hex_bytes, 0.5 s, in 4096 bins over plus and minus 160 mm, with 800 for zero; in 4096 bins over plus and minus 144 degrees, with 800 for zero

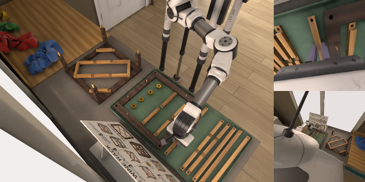R 150 913 305, 0 100 0, -71 0 71, 15. Base. Camera 934, -3 84 54, 100 4 0

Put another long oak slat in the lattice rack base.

80E8015E7800800800FFD800800800
